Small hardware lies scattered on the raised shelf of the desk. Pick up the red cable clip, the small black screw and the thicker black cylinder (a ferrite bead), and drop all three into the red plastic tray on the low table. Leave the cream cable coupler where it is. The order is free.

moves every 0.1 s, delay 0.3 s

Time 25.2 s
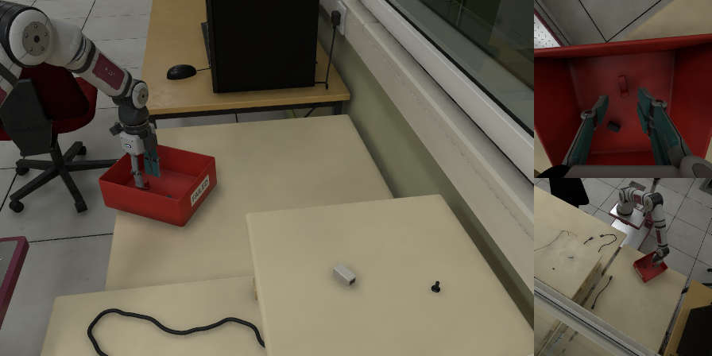C537 R416695513500600500542500591046e390574453

hold
R500492499
R501483498
R503470496
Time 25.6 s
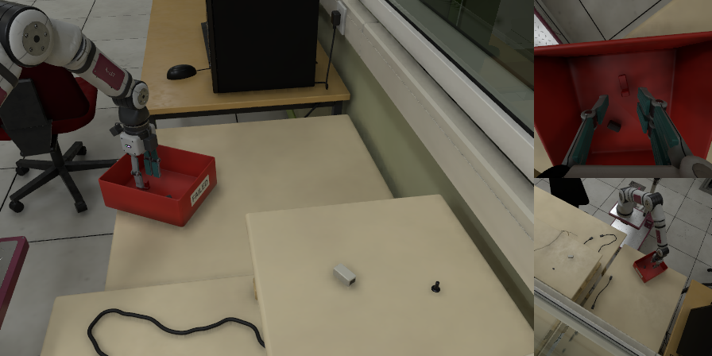C537 R416695513500600500542500591046e390574453

R505460494
R510453490499499499500
R516452484499499498500
R521455479499498497500
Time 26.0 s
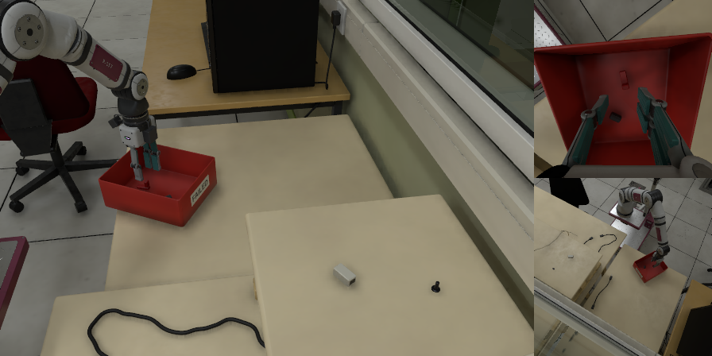C537 R417687512500600500542500591046e389570450

R524459475499497496500
R528461472499497496500
R528462471498497496500
R528463471498497496500
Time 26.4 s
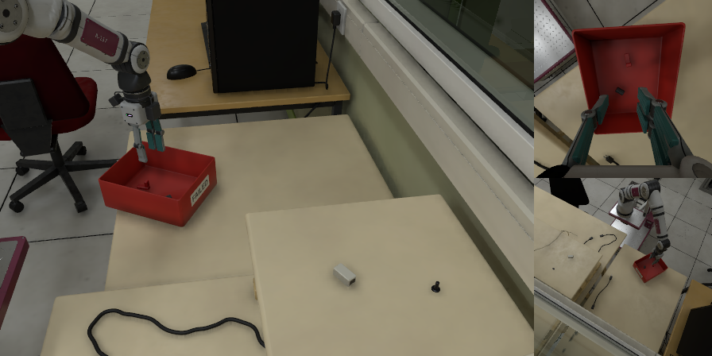C537 R425667505504600500540499592046e388560441

R528463471499497496500
R530465470499497496500
R532465468498497495500
R532469468498497495500
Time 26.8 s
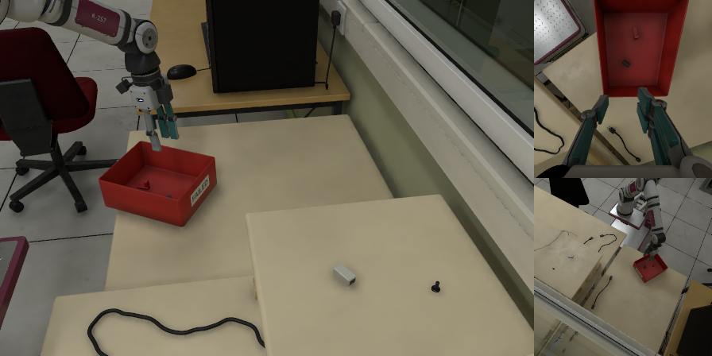C537 R437651493510600498535498594046e387551430

R533473467499497495500
R535476464499497495500
R535479464499497495500
R536483464498496495500
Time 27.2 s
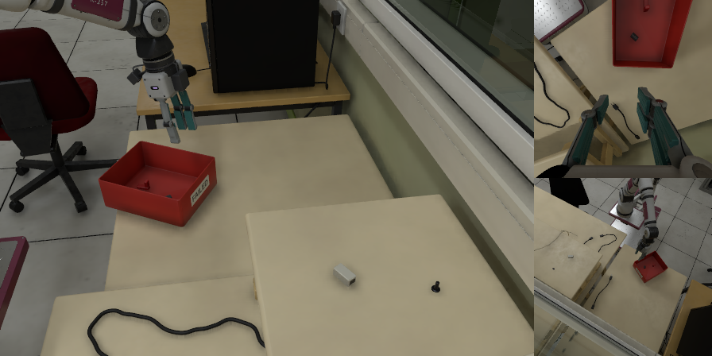C537 R452638480517599497531497595046e387545421

R538486463498496495500
R538490463499497496500
R537493462499497496500
R537495461499497495500
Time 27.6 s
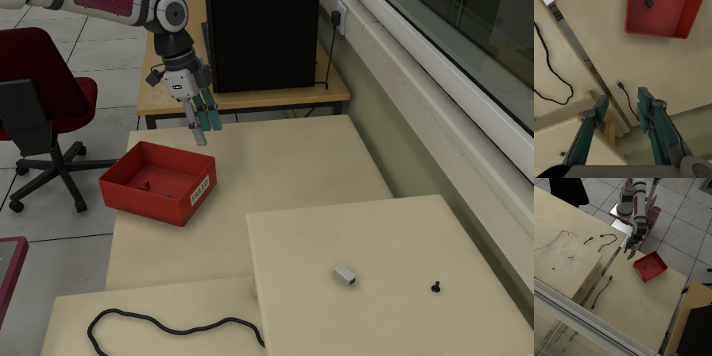C537 R468630464524597497525497597046e389543413

R537497463499497495500
R537498463499497495500
R537498463499497495500
R538497462499497495500
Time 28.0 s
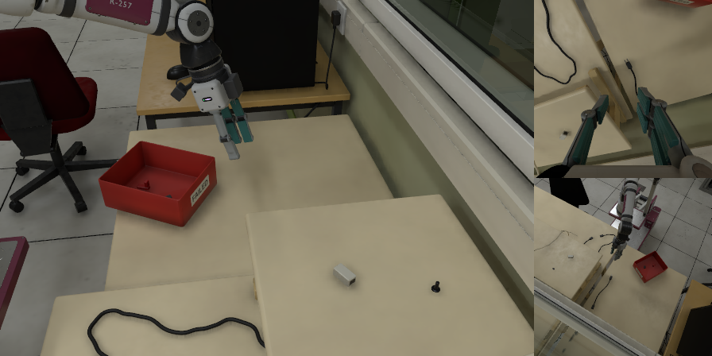C537 R485628448530595497520497598046e394543408

R538498462499497496500
R538498462499497495500
R537499462499497495500
R536498463499497495500
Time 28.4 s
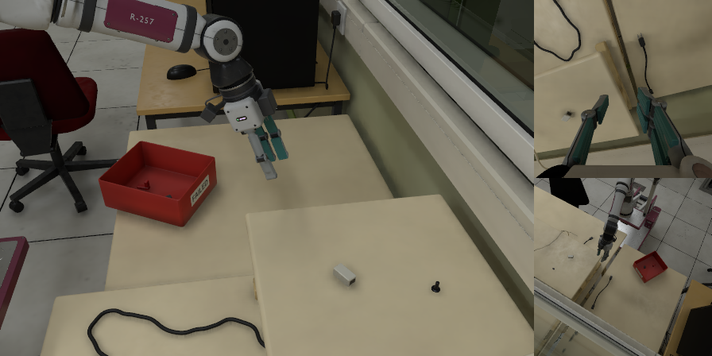C537 R503628432536593497515497599046e401545403

R538499461499497495500
R538498462499497495500
R538498462499497495500
R538499462499497495500
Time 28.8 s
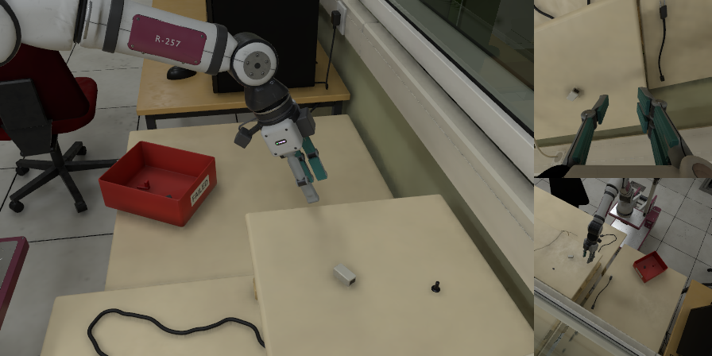C537 R520628416542591498511498599046e410549398

R538500462499497495500
R537500463499497495500
R537501463499497495500
R532503468499497495500
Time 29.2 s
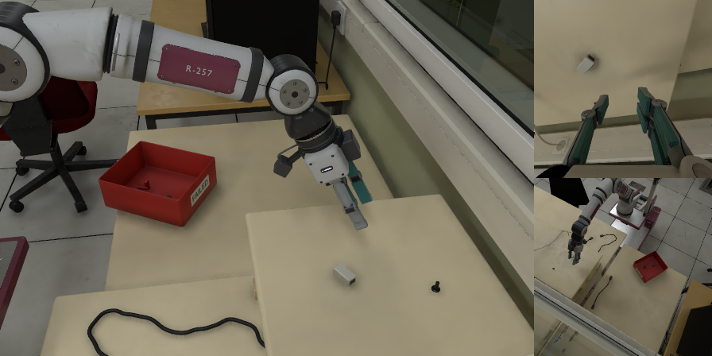C537 R537629400548588498506499600046e421557390

R528504472499497496500
R523503478500498497500
R517503483500499497500
R511502489
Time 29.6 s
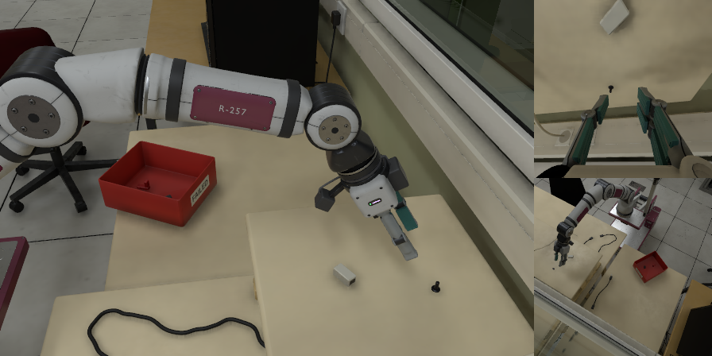C537 R553630386553585499501500600046e432568382

R507501493
hold
hold
hold
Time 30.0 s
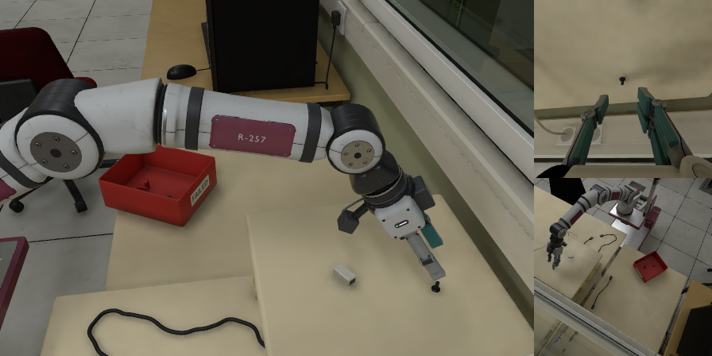C537 R560632379555583500500500600046e438576378

hold
R499498500
hold
hold
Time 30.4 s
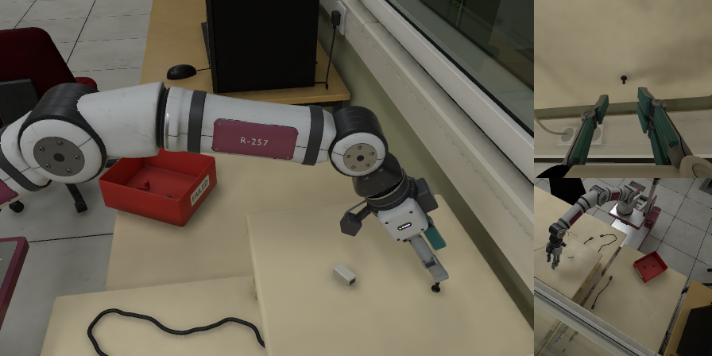C537 R561632379556583500500500600046e439577377

R499498501
hold
hold
hold
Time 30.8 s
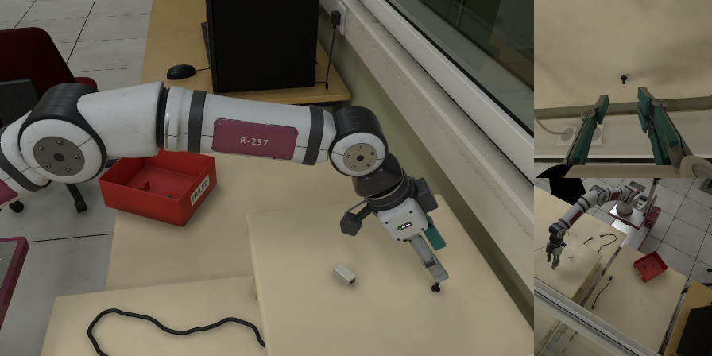C537 R561632379556583500500500600046e439577377

R501504500
R503511500
R505516501
R506517501
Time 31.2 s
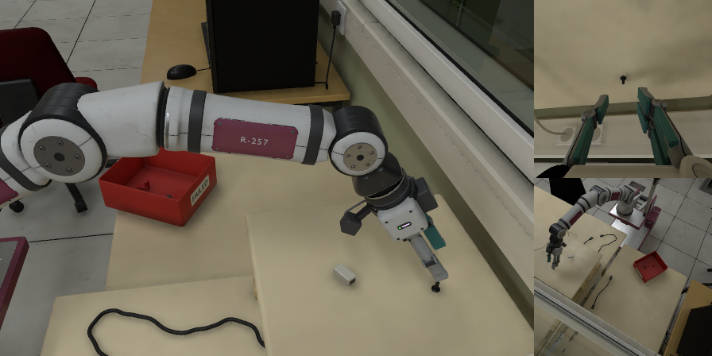C537 R561633379556583500500500600046e439577378

R505515500
R504511499
R502506500
R501503500
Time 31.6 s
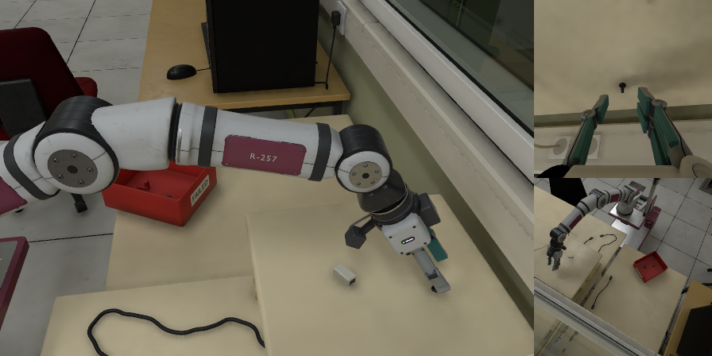C537 R563640379555583500500500600046e441582378

R500500500
hold
hold
R499498500500500499460
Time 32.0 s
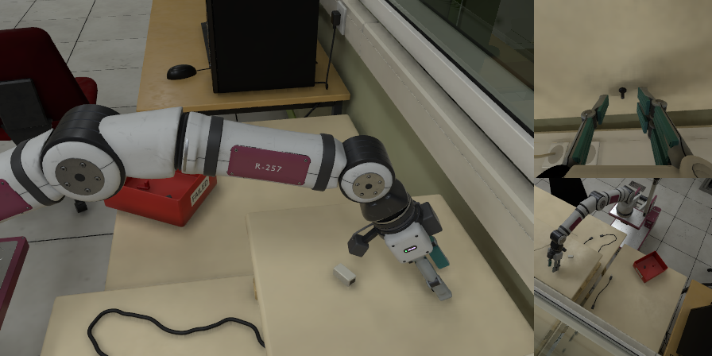C537 R565644379556583500500500600046e443585378

R499498500500500499460
R499498500500500500460
R499498500500500500473
hold
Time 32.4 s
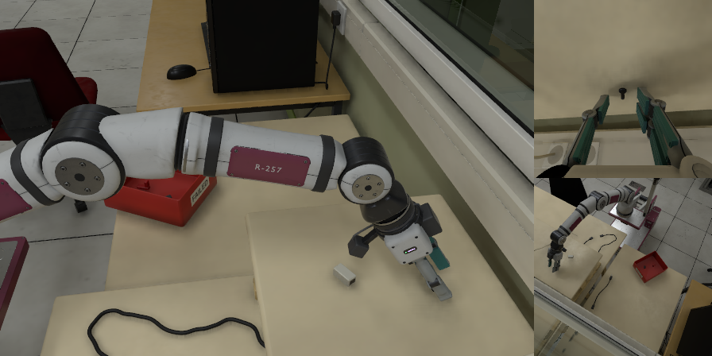C537 R565644379556583500500500600037e443585378

hold
hold
hold
hold
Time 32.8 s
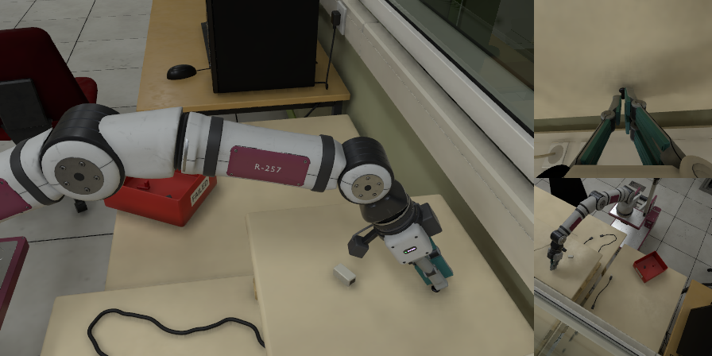C537 R565644379556583500500500600005e443585378

hold
hold
hold
R498496500
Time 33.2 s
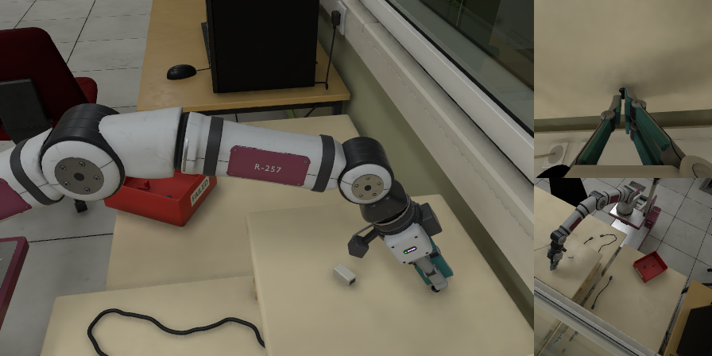C537 R565644379556583500500500600005e442585378

R497493500
R495486500
R493479500
R492475500
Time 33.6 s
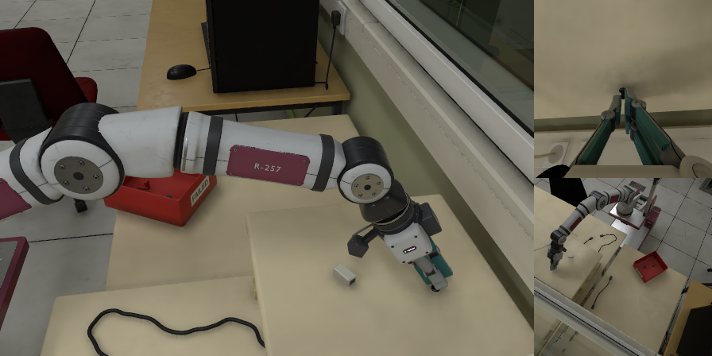C537 R564643379556583500500500600005e442584378

R492477500
R494482500
R495488499
R497493499
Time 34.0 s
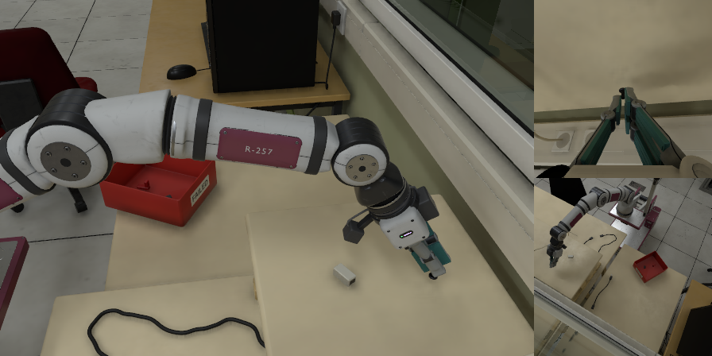C537 R562635379556583500500500600005e440580378

hold
hold
R494498505500500501500
R488497511
